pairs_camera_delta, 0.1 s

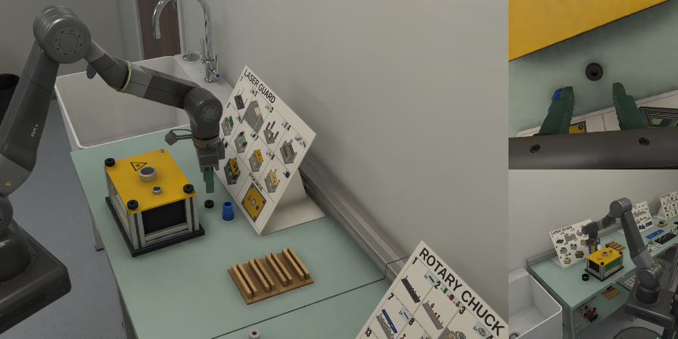R -119 34 1645, 1 82 57, -19 -56 81, 42. Base. Camera 1923, -1 -82 -57

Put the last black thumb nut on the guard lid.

position x=+1 y=+4 z=+4 rotation rx=-0.1 ry=-0.5 rz=-0.2 | base forward=+0 left=+0 turn_left=+0.0
